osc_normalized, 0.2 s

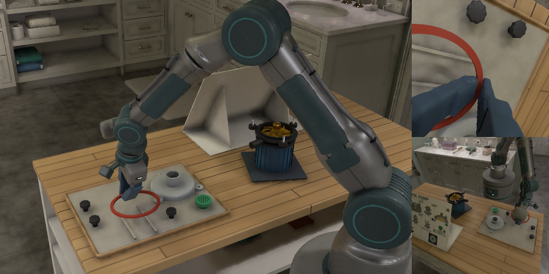R 522 373 62, 30 3 -95, 95 10 31, 7. Camera -511 624 805, 80 -37 -48, -41 -91 2

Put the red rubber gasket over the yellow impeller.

[0.031, -0.086, 0.125, 0.009, -0.006, -0.027, 0.99]
